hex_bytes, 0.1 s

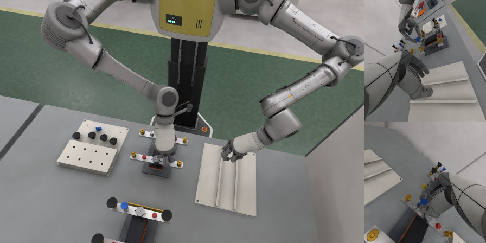R -11 720 373, 1 100 0, 1 0 -100, 13, tips 16 34 134, 26 63 136, 7 64 135, -11 47 60. L 241 726 388, 0 100 0, 98 0 18, 40, tips 14 -23 134, 26 -79 135, 7 -79 135, -11 -43 71. Base. Camera 860, 4 80 60, 100 -5 0

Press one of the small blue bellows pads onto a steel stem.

7FD8028097DB8457FDFFF8008008008008008008008008008008008008008008008008008009E5800800800800800800800800800800800800800800800
